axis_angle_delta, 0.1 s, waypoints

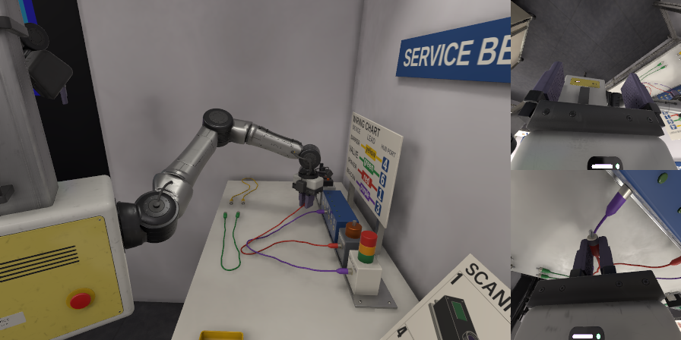R 88 -748 950, -1 1 -100, -97 -26 0, 14. L 448 -9 1310, 0 0 -100, 0 -100 0, 94. Base. Camera -613 -159 1401, 83 -45 -34, -48 -88 0

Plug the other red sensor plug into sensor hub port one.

right position: 3.1 -2.5 0.0; rotation: -0.01 0.00 -1.00 20.8; gripper: 0.0
left position: 0.0 0.0 0.1
base: 0.0 0.0 0.0
